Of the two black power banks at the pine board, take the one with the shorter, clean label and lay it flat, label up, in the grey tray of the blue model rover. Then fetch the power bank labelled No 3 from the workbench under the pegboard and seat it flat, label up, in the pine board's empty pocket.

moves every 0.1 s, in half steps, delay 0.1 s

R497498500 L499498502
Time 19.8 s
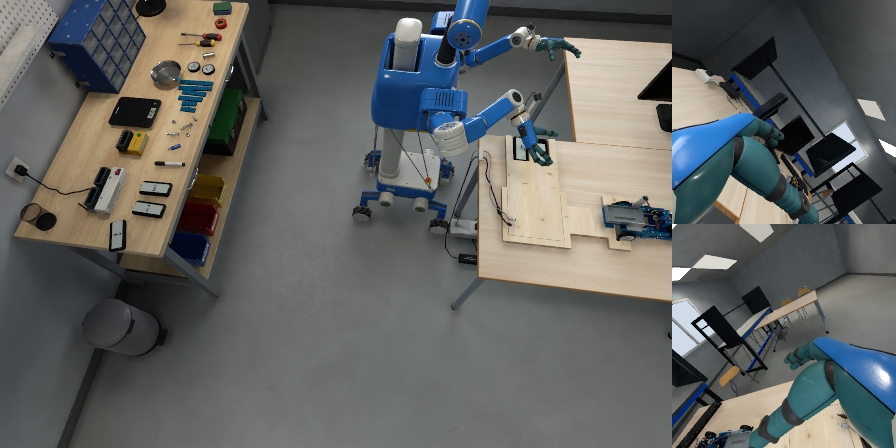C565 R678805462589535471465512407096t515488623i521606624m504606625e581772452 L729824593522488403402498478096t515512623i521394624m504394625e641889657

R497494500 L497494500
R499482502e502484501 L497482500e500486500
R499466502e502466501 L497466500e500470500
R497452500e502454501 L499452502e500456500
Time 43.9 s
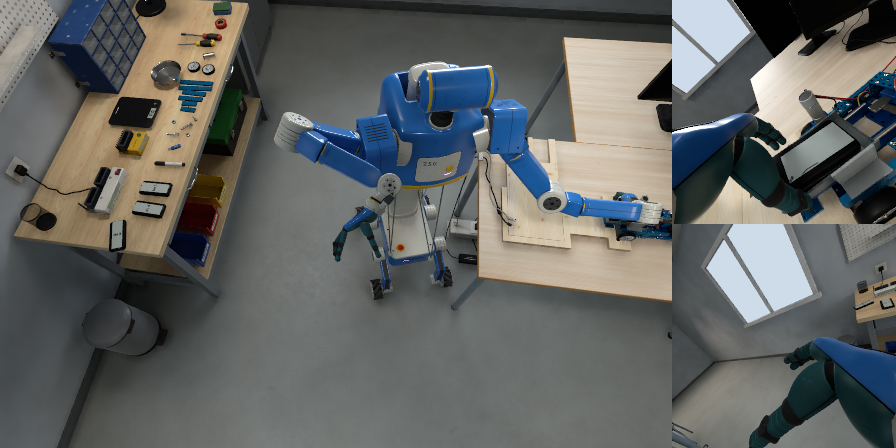C565 R503772353506535406401512498096t515488623i521606624m504606625e457739439 L770878434506600500486501401086t515504624i521404625m504402625e682834430

Li501501500
Lt500499500
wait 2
L469494506
L441494509t500498500i500501500
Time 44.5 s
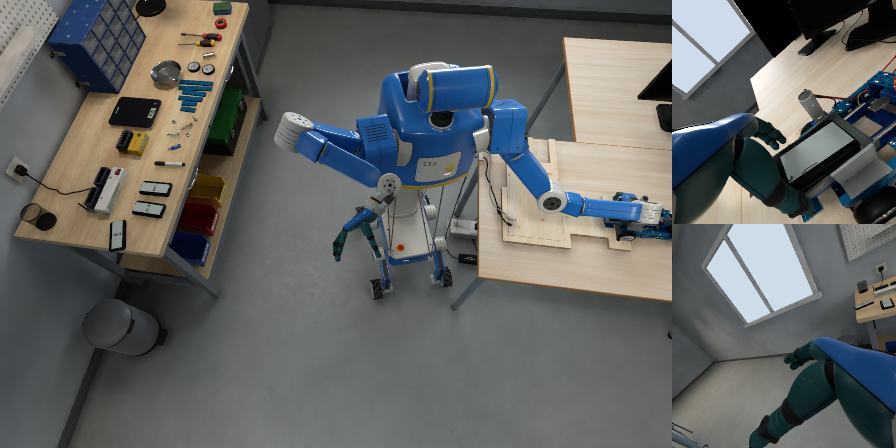C565 R503772353506535406401512498096t515488623i521606624m504606625e458739439 L770878434506600500486501401084t515503624i521404625m504404625e682834430

L422494512m500501500
L426492510500500497500t500494500i500506500m500506500
L444496506499500492500t500487500i500512500m500512500
L463500498498500486500i500512500m500512500
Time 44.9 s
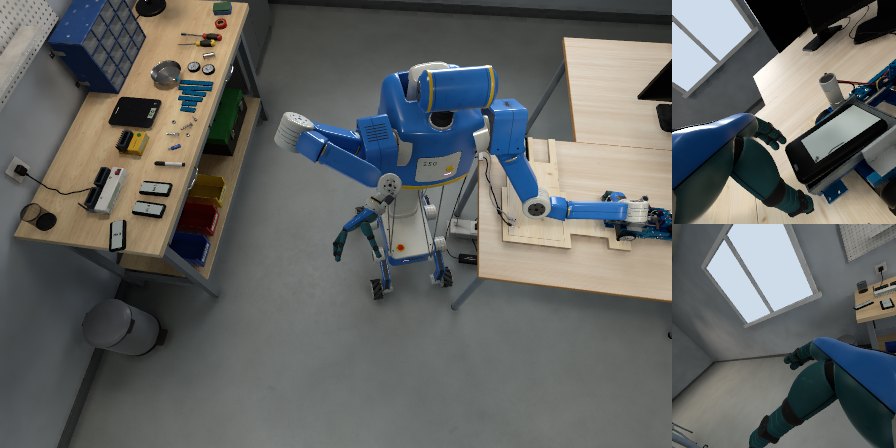C565 R503772352506535406401512498096t515488623i521606624m504606625e458739439 L758877435507600499486500401079t515500624i521406625m504405625e670843428

L477502494497500482500t500488500i500512500m500512500
L482502493497500482500t500489500i500512500m500512500
L497500495497500488500t500490500i500512500m500512500
L511500496499500494500t500491500i500512500m500512500
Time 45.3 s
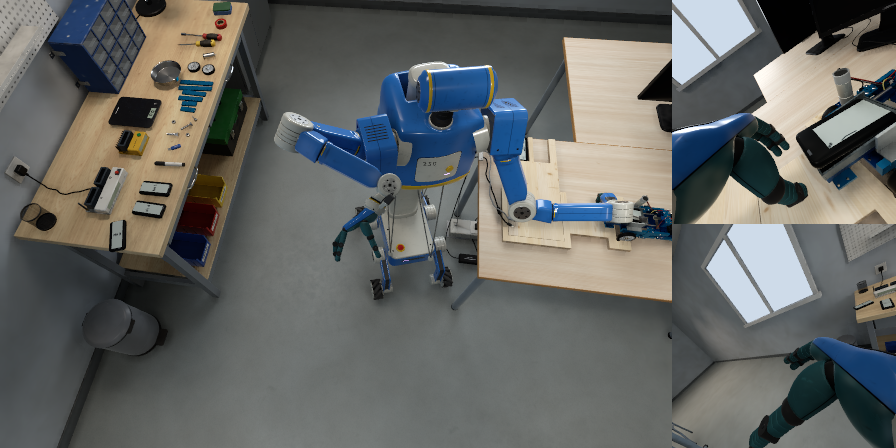C565 R503772352506535406401512498096t515488623i521606624m504606625e458739439 L753878434518598497485500401050t515486624i521421626m504421625e660849428

L522498498t500491500i500513500m500512500
L525498497t500491500i500506500m500511500
L524498499t500490500i500506500m500505500
L522498498t500499499i500503499
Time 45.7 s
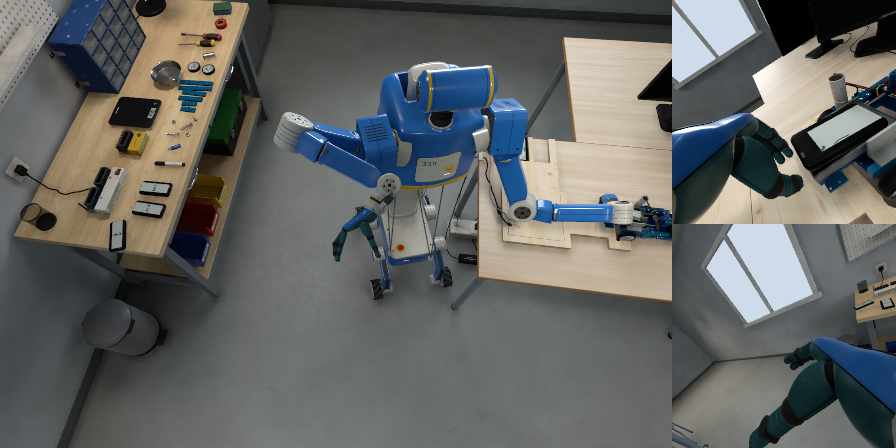C565 R503772352506535406401512498096t515488623i521606624m504606625e457739439 L756878433520598497485500401025t515475624i521436626m504435626e662848428

L514498498t501490497i499511497m500504498
Lt502481493i499516495m500509497
Lt500498501i500499501m500502500
Lt499503502
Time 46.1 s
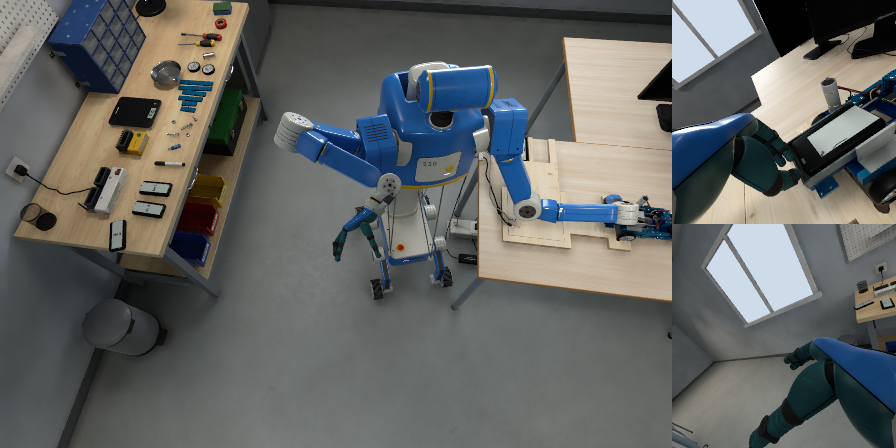C565 R503772352506535406401512498096t515488623i521606624m504606625e457739439 L759878433520598497485500401006t516464622i521446623m504441624e665846428

Lt499504502i500496501m500498501
Lt500503502i500497501m500498501
hold
L500498503t500502501
Li500499500
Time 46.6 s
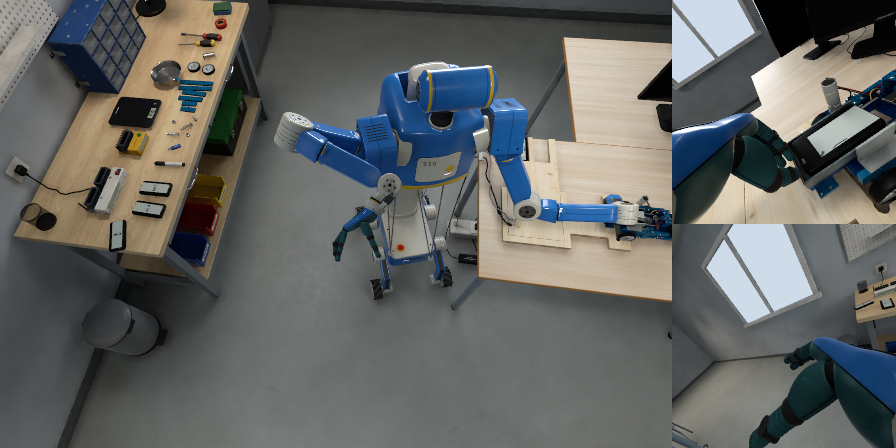C565 R503772352506535406401512498096t515488623i521606624m504606625e458739439 L759878433520598497485500401013t515467625i521440626m504439625e665846428

hold
L499498502
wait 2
L476468504
L453442504
L442432492498508499500
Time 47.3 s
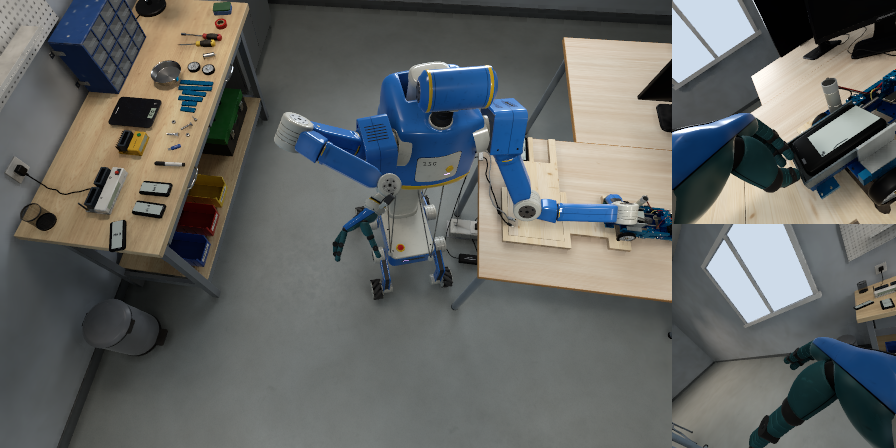C565 R503772352506535406401512498096t515488623i521606624m504606625e458739439 L757875433521598497485500401013t515467625i521439625m504439625e662847427

L442442477498518499500
L446456459498528499500
L447468445498536499500
L450476437498540499500
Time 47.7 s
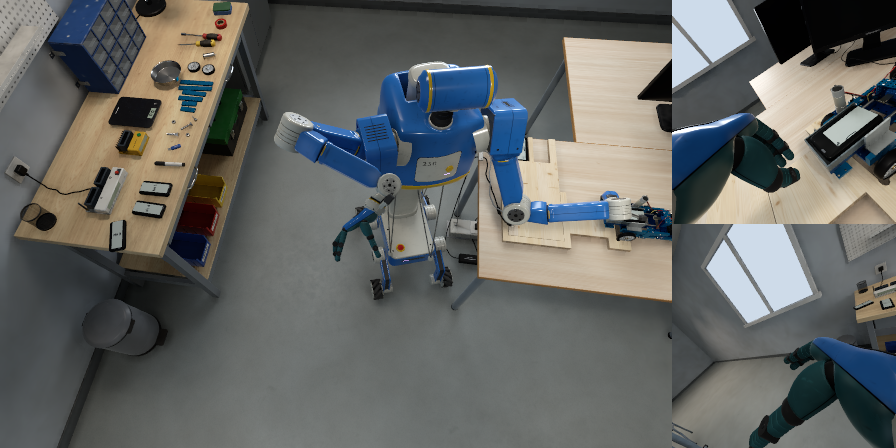C565 R503772353506535406401512498096t515488623i521606624m504606625e458739439 L746865427521598493472499404013t515467625i521439625m504439625e652850425

L450478434497542498500
L450476434497540498500
L450476434497542498500
L451476433497542498500
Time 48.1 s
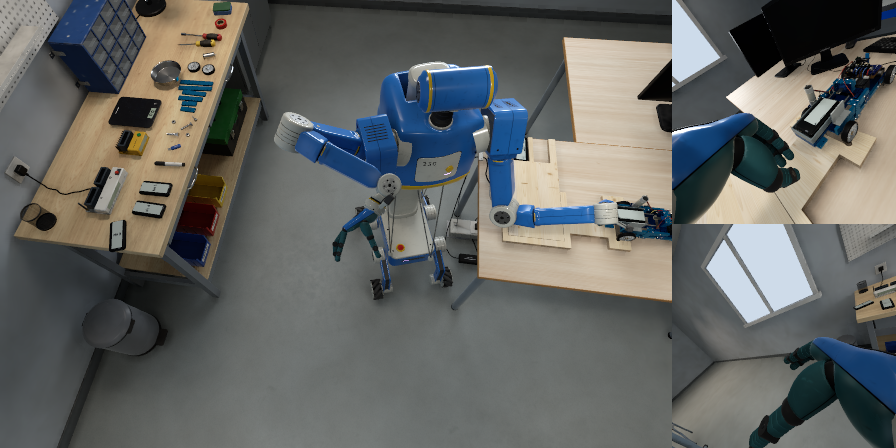C565 R503772352506535406401512498096t515488623i521606624m504606625e458739439 L737861416520597487450499414013t515467625i521439625m504439625e644852424

L453476434497540498500e473516517
L451476430497540498500e492524532
L448478430497542498500e495520529
L447478429497542498500e495514522
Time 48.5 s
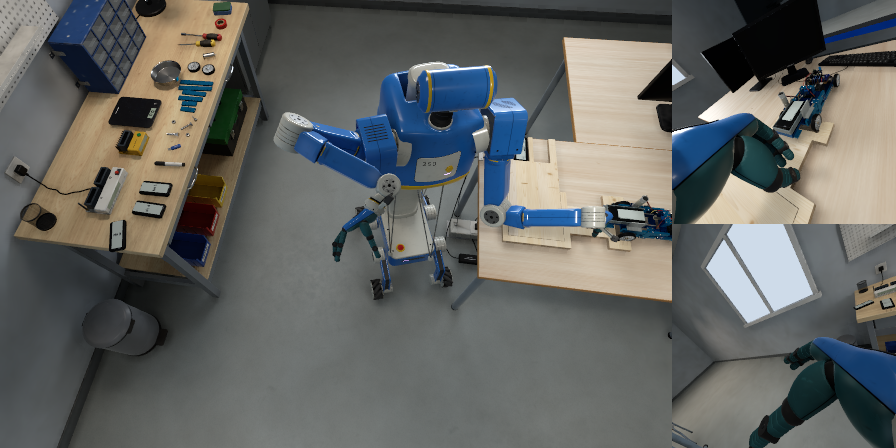C565 R503772352506535406401512498096t515488623i521606624m504606625e457739439 L726856400517596480425499433013t515467625i521439625m504439625e638855428

L442476425497542498500e496510517
L439476423497542498500e495506509
L435474418496542499500e504504508
L434474416496540499500e503500500
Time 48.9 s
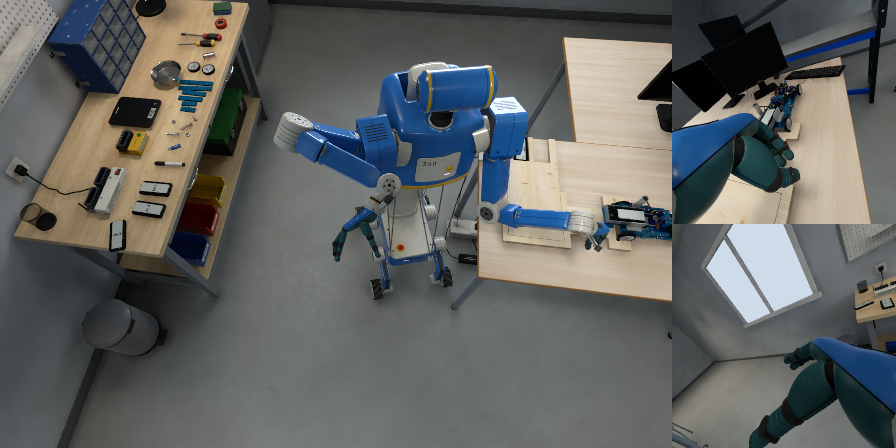C565 R503772352506535406401512498096t515488623i521606624m504606625e457739439 L715852384512596474410500457013t515467625i521439625m504439626e637857431

L434476416497540498500t500503500i500497500m500497500
L438478420497542500500
L444480429497544500500t500505500i500495500m500495500
L451482440497542500500t500505500i500494500m500495500
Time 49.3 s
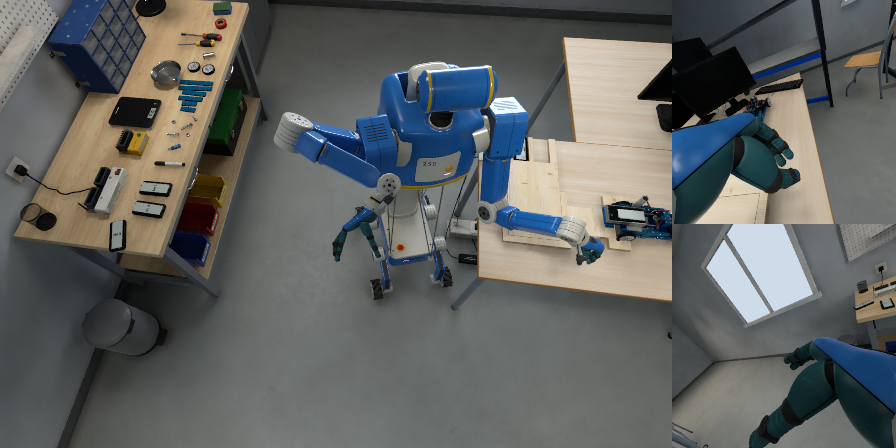C565 R503772352506535406401512498096t515488623i521606624m504606625e457739439 L702848368505595470401500483018t515470625i521437625m504437625e635856428

L453482444497542500500t500505500m500495500
L457482445499542502500t500507500i500493500m500493500
L457484445499542502500t500504500i500496500m500496500
L455484444497542500500t500508500i500492500m500492500e512490489
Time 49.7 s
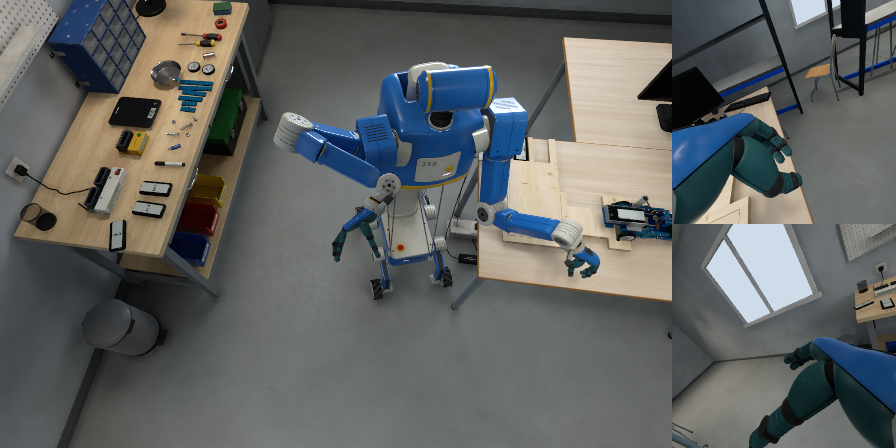C565 R503772352506535406401512498096t515488623i521606624m504606625e457739439 L693845357497595469400500509029t515475625i521431625m504431625e635855426

L452484441496542502500t500504500i500496500m500496500e532492495
L452482441497542500500t500509500i500492500m500491500e552492498
L454482443499542502500t500504500i500497500m500496500e559488496
L451484440499542502500t500510500i500491500m500491500e562484493
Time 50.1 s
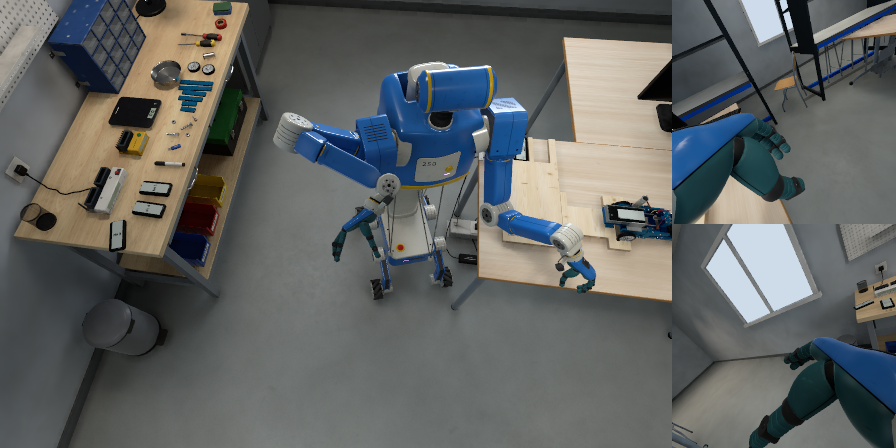C565 R502772352506535406401512498096t515488623i521606624m504606625e457739439 L684842346489595470407500536042t515482625i521424625m504424626e640853425

L449484439498542503500t500504500i500496500m500497500e560478489
L449482436498542503500t500510500i500490500m500491500e552474483
L447482435498542503500t500504500i500496500m500496500e530470473
L446482436499540502500t500510500i500490500m500490500
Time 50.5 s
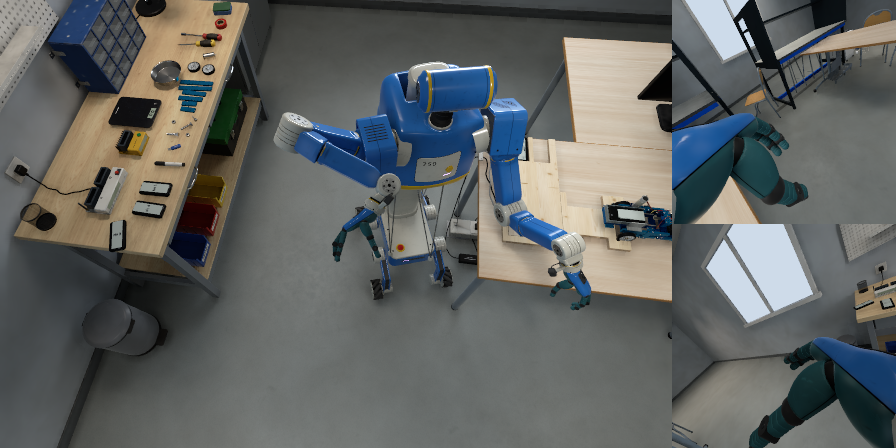C565 R503772352506535406401512498096t515488623i521606624m504606625e457739439 L672839332479595475423500564061t515491625i521415626m504415626e652847421

L444482435497540500500t500505500i500495500m500495500
L443480431496542502500t500510500i500490500m500490500
L446482436496540502500
L466486460497526500500
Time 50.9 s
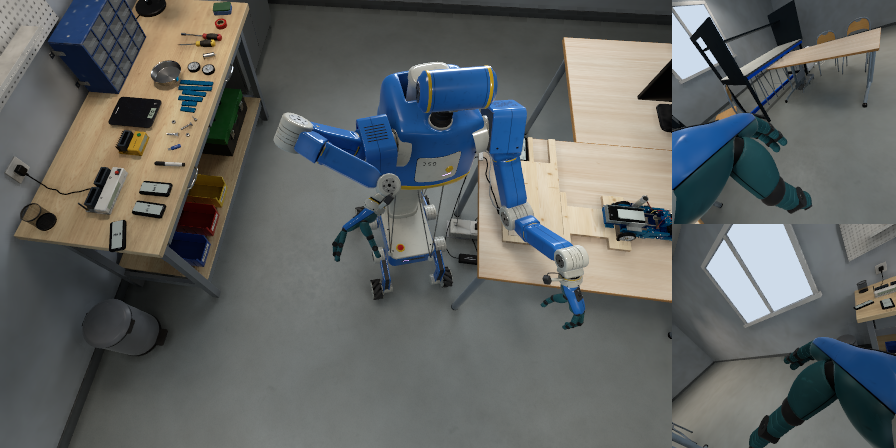C565 R503772352506535406401512498096t515488623i521606624m504606625e457739439 L661837318472594481443500582079t515500625i521405626m504406626e652840413

hold
L500496500
hold
hold
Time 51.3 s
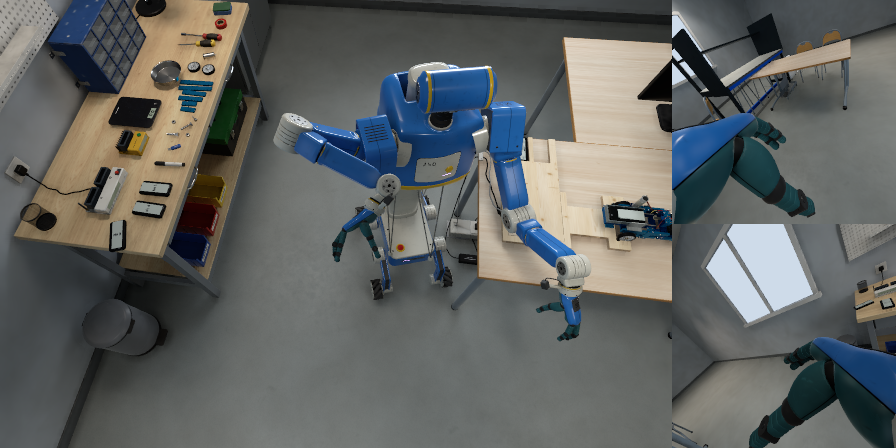C565 R503772352506535406401512498096t515488623i521606624m504606625e457739439 L658836315471594483450501587086t515504625i521403626m504403626e652839412

hold
hold
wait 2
B501500499
B503499495
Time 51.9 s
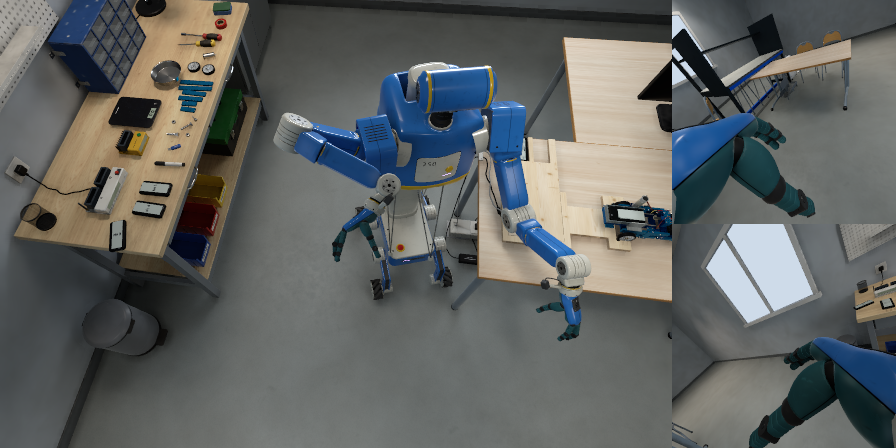C565 R503772352506535406401512498096t515488623i521606624m504606625e457739439 L658836315471594482450501587086t515504625i521403626m504403626e652839412

L502498501 B506497489
B509496483
B512495477
B515493471
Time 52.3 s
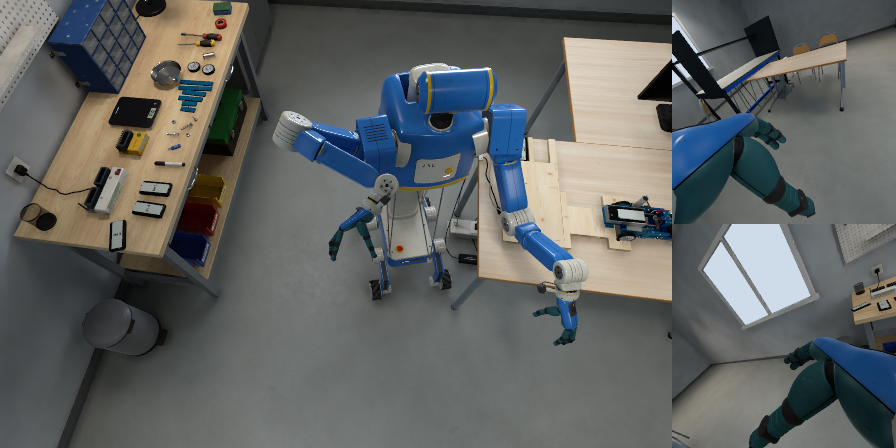C565 R497772352502535406401512502096t515488623i521606624m504606625e455739441 L651836308470594484454501589086t515504625i521403626m504403626e647839404

B518491466
B521490461
B524489455
B527487449
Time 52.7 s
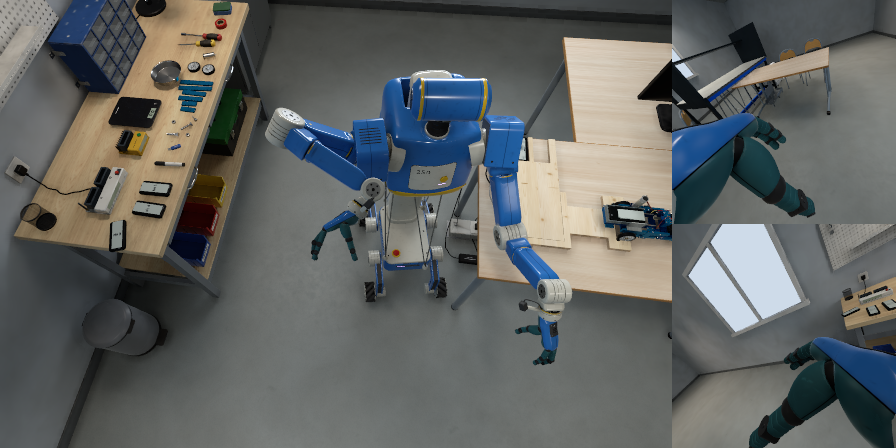C565 R481772352492535407401512513096t515488623i521606624m504606625e448739445 L629836292468594487463501593086t515504625i521403626m504403626e635839387

B529486445
B532485441
B534484437
B536482432
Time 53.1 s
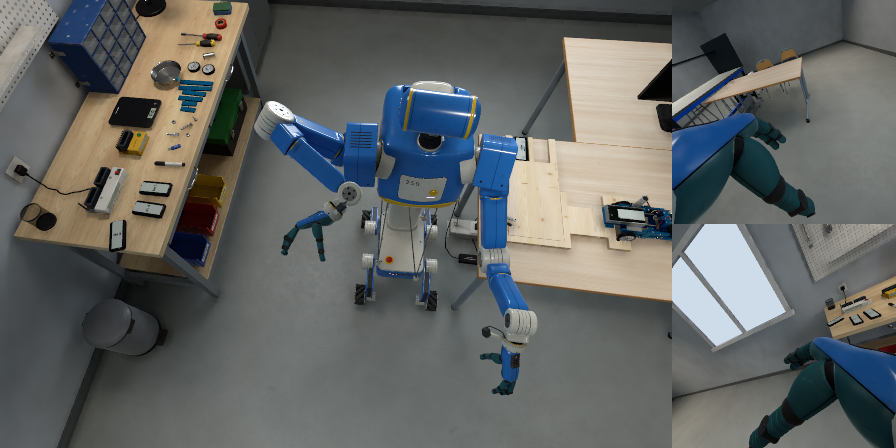C565 R457772356477535409405512529096t515488623i521606624m504606625e439740453 L593836272467594492479501598086t515504625i521403626m504403626e613839363

B537481429
L498496503500500500500 B539480425
B540480423
B542479420
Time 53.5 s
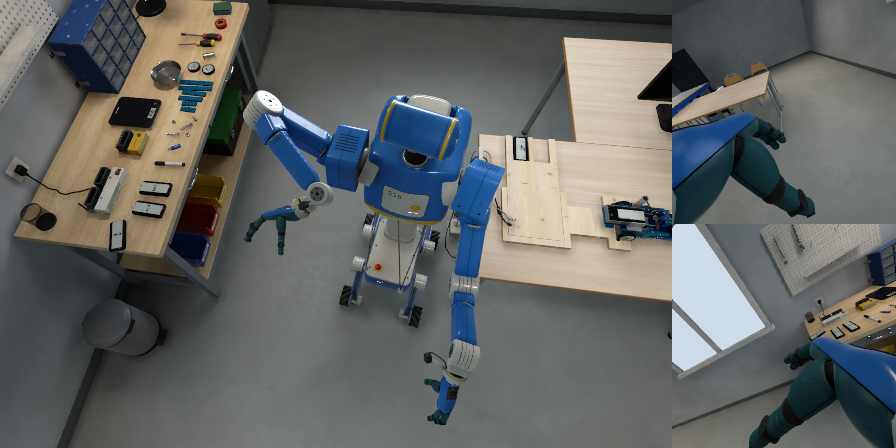C565 R426772366458535416413512549096t515488623i521606624m504606625e430740466 L541836255466594500501500600086t515504625i521403626m504403626e580839340

L499496504 B543478417
B544477416
B545476414
B545476414
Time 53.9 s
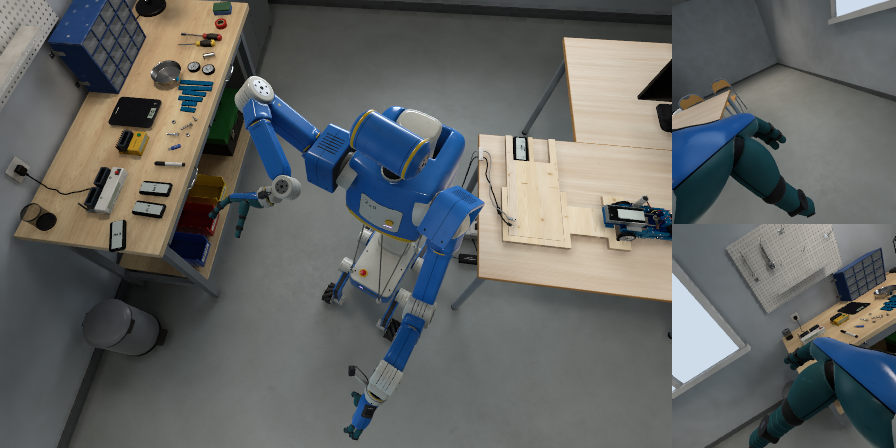C565 R396772386438535429428512568096t515488623i521606624m504606625e423740482 L479836250467594509526500597086t515504625i521403626m504403626e537839322

B545477413
B546476412
B545477413
B546476412
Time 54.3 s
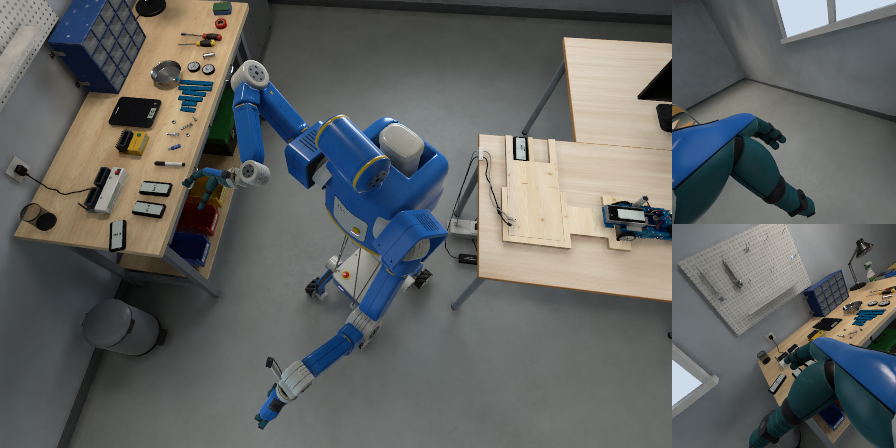C565 R369772414422535447448512585096t515488623i521606624m504606625e420740500 L415836261470594517549500587086t515504625i521403626m504403626e489839317

B544477414
B543477416
B543478418
B542479420
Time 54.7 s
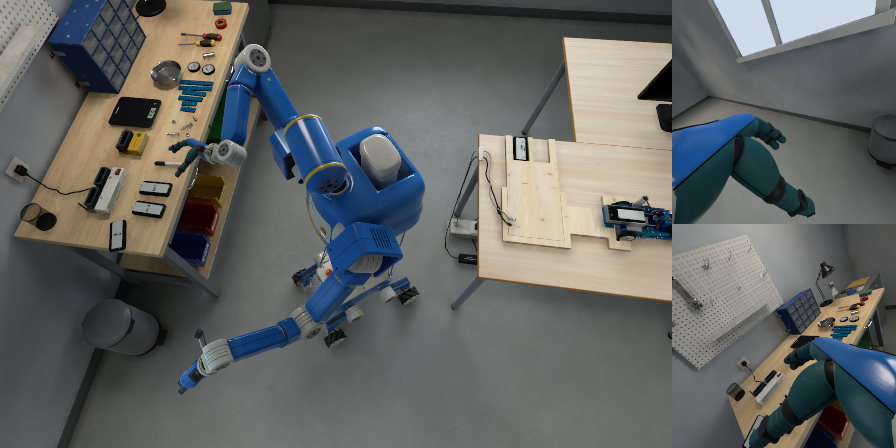C565 R353772444413535466468512594096t515488623i521606624m504606625e421740514 L363836284475594523568500574086t515504625i521403626m504403626e454839320

B541479422
B539480425
B537482430
B535483433
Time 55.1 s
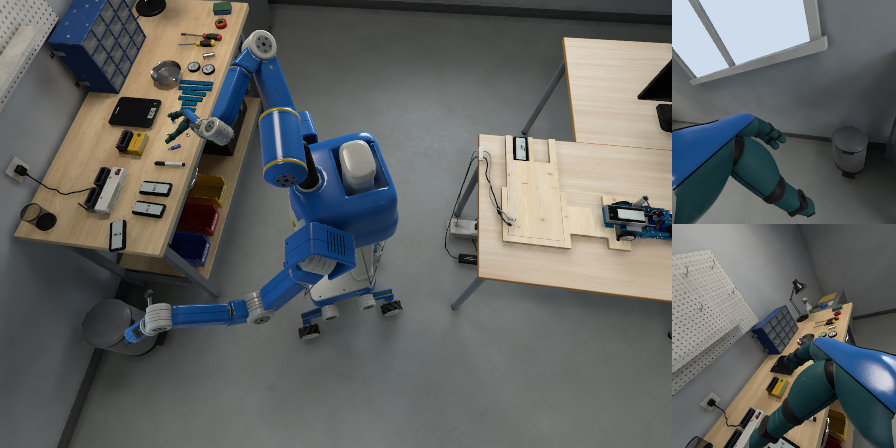C565 R342772481407535489493512599096t515488623i521606624m504606625e428740533 L312836324482594529584500554086t515504625i521403626m504403626e405839338

B533483437
B531485442
B529486445
B526488451
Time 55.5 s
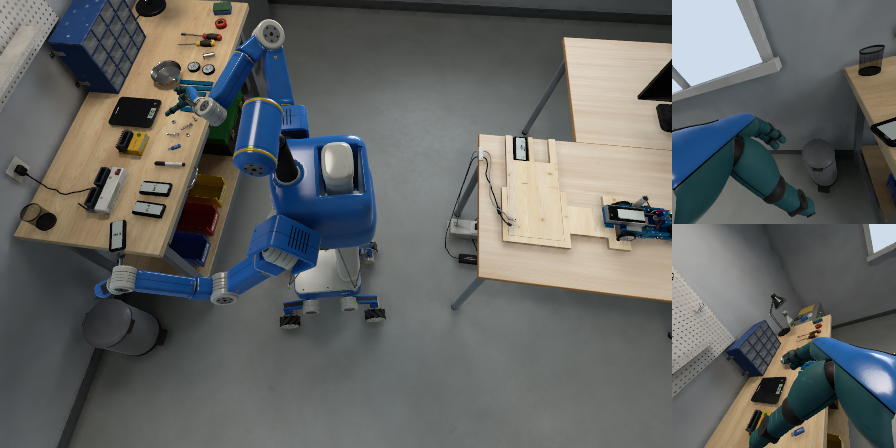C565 R341772506406535505510512599096t515488623i521606624m504606625e433740541 L286836356486594531592500539086t515504625i521403626m504403626e383839351

B523489456
B521490461
B518492467
B515493472
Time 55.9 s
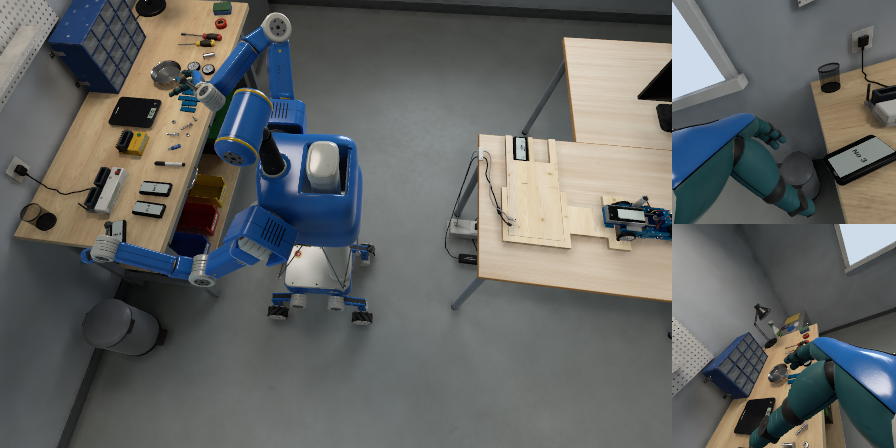C565 R343772526408535518523512597096t515488623i521606624m504606625e439740549 L268836385491594533596500527086t515504625i521403626m504403626e364839367

B512495477
B509496483
B505498489
hold
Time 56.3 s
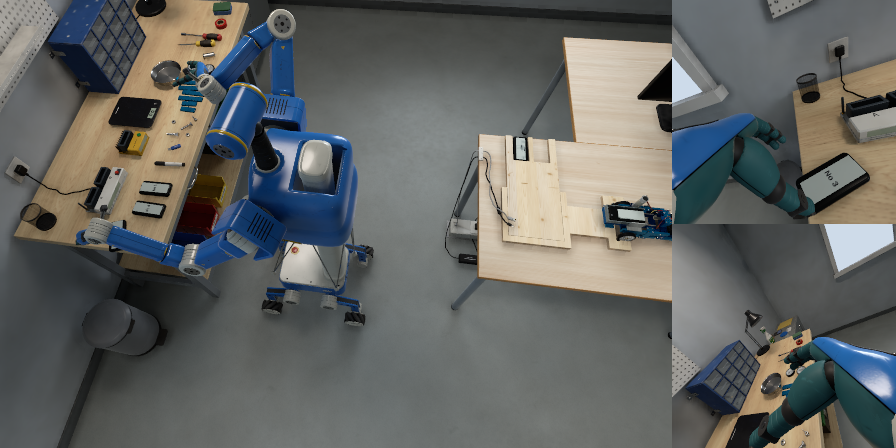C565 R345772537409535524530512595096t515488623i521606624m504606625e442740552 L260836401493594533598500520086t515504625i521403626m504403626e355839376

hold
hold
hold
hold
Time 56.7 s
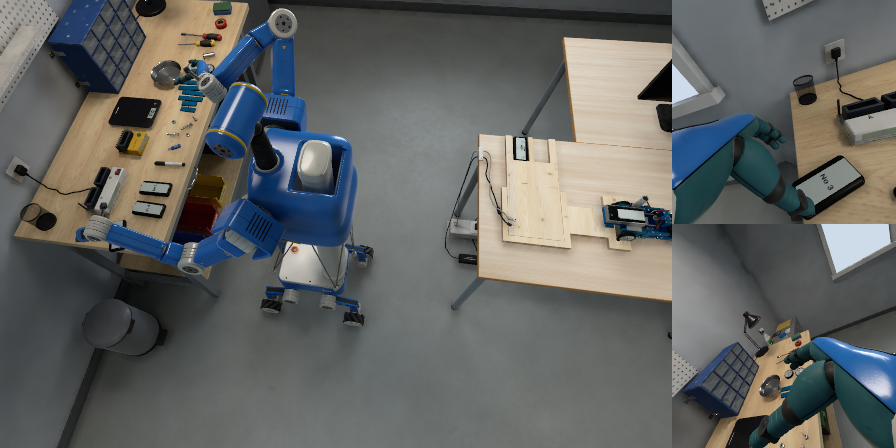C565 R346772537410535525531512594096t515488623i521606624m504606625e443739552 L260836403493594534598500519086t515504625i521403626m504403626e354839377

hold
hold
hold
hold
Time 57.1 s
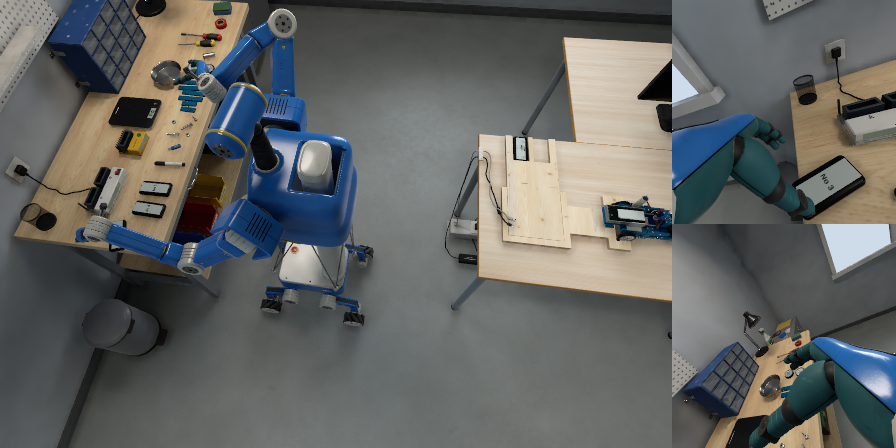C565 R346772537410535525531512594096t515488623i521606624m504606625e443739552 L260836403493594533598500519086t515504625i521403626m504403626e354839377

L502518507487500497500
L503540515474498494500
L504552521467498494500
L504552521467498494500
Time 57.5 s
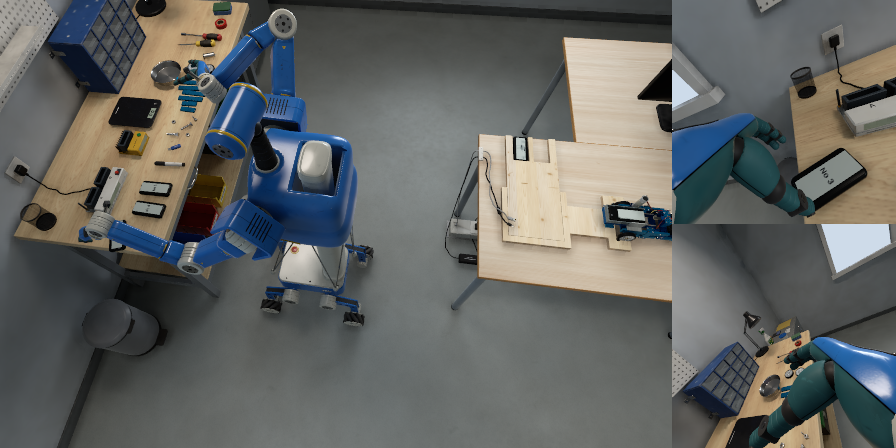C565 R346772537410535525531512594096t515488623i521606624m504606625e443739552 L260842405496598520598500520086t515504625i521403626m504403626e354839378

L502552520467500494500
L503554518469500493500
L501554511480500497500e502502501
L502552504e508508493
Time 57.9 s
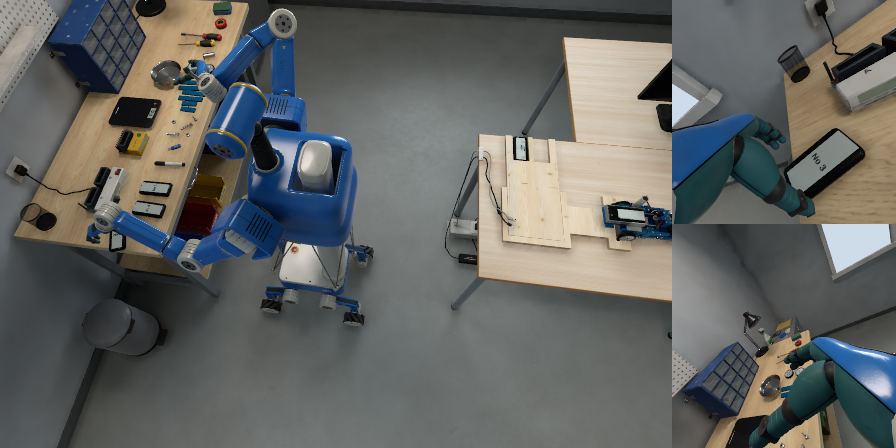C565 R346772537410535525531512594096t515488623i521606624m504606625e443739552 L261853408500600501598500520086t515504625i521403626m504403626e354839380

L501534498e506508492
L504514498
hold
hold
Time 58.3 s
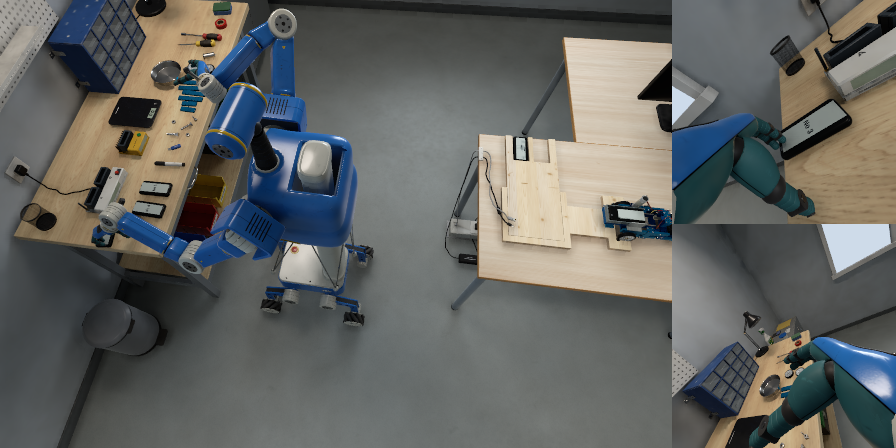C565 R346772537410535525531512594096t515488623i521606624m504606625e443740552 L261858408500600500598500520086t515504625i521403626m504403626e355840379

L501496498
hold
hold
L485472503500506500500
L467452509500516500500
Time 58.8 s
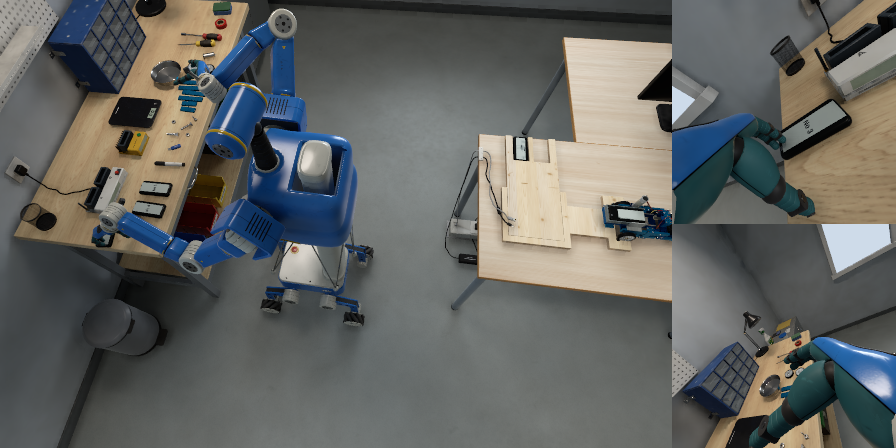C565 R346772537410535525531512594096t515488623i521606624m504606625e443740552 L260858408500600500598500520086t515504625i521403626m504403626e355840379

L445458517500528500500
L435488520500534500500
L449520516500526500500
L471536507502514501500
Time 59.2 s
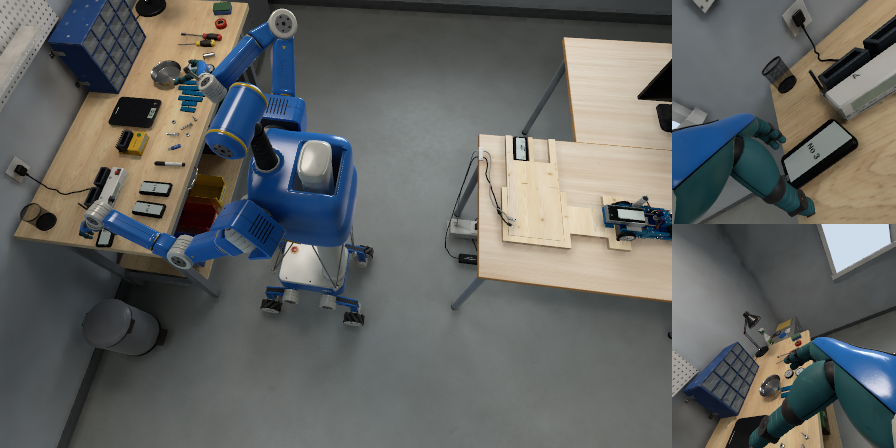C565 R346772537410535525531512594096t515488623i521606624m504606625e443740552 L249854412501600500600499500086t515504625i521403626m504403626e347829381

L490532502502506501500
L498512499
hold
hold
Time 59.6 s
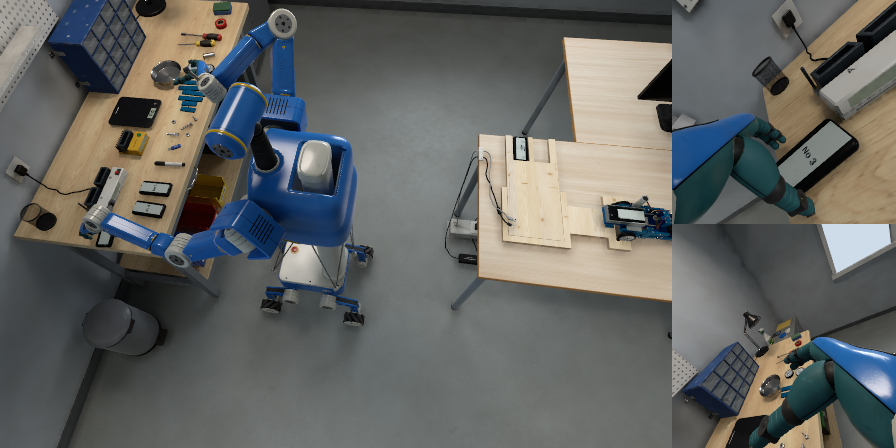C565 R346772537410535525531512594096t515488623i521606624m504606625e443740552 L247858412500600500600500498086t515504625i521403626m504403626e347829382

hold
L502516497
L502530497
L502530497
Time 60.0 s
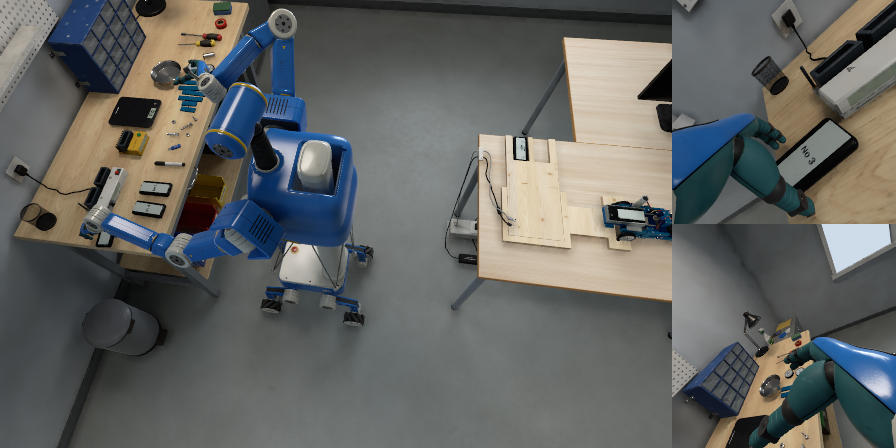C565 R346772537410535525531512594096t515488623i521606624m504606625e443740552 L247861412500600500600500498086t515504625i521403626m504403626e348830382

L501514498499500502500
hold
hold
hold
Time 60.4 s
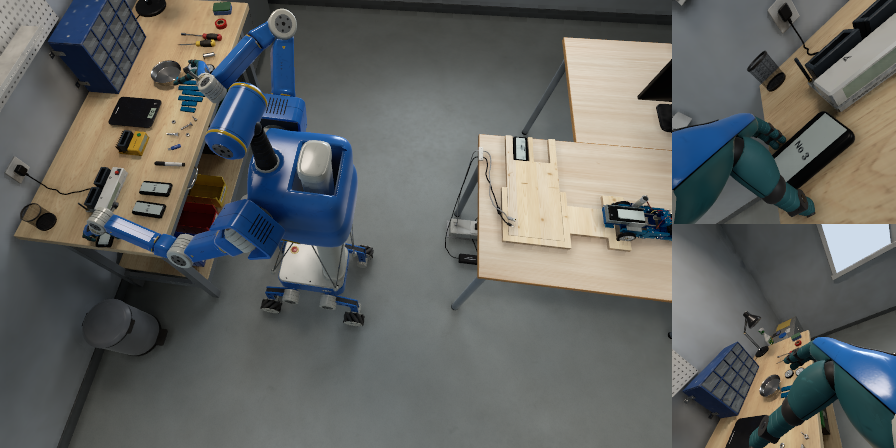C565 R346772537410535525531512594096t515488623i521606624m504606625e443740552 L247863412500600499600500498086t515504625i521403626m504403626e348831382

L502498497t500497500i500504500m500504500
hold
Lt500497500i500504500m500504500
Lt500497500i500504500m500504500
Li500504500m500505500
Lt500497500i500504500
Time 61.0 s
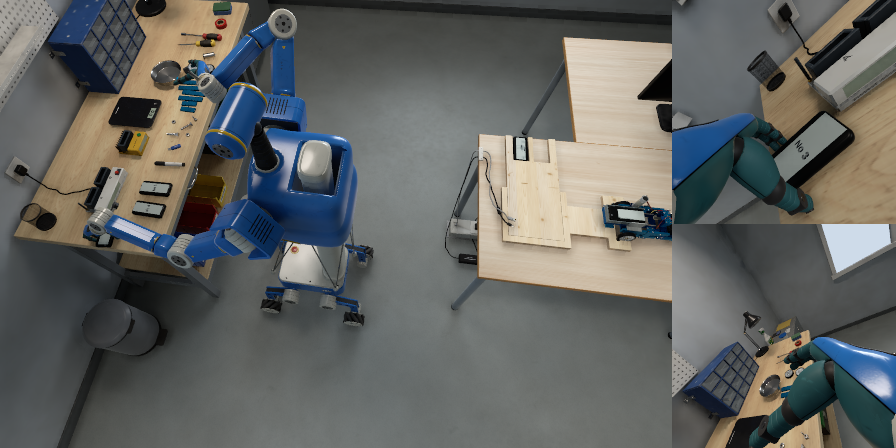C565 R346772537410535525531512594096t515488623i521606624m504606625e443740552 L247863412500600500600500498078t515500625i521407626m504407626e348831382

Li500504500m500505500
Lt500498500i500504500m500505500
Lt500498500i500504500m500505500
Lt500498500i500504500m500505500
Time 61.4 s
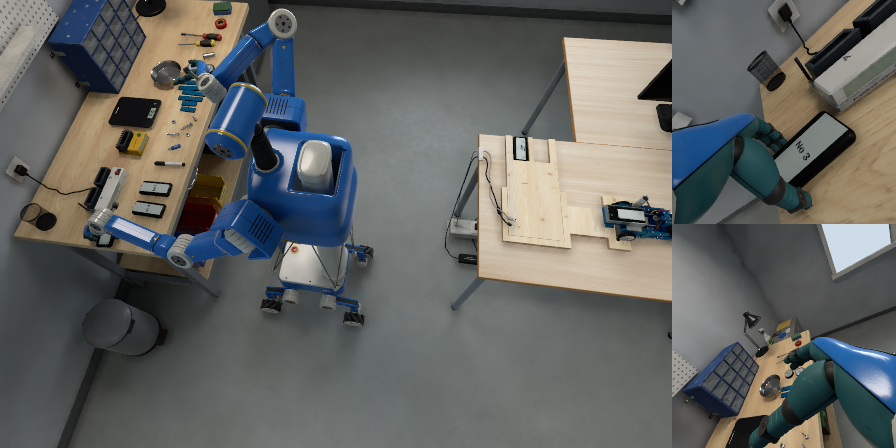C565 R346772537410535525531512594096t515488623i521606624m504606625e443740552 L247863412500600499600500498069t515497625i521413626m504413626e348831382

Li500504500m500505500
Lt500498500i500504500m500505500
Lt500502500i500504500m500500499
Lt500497500i500502500m500502499
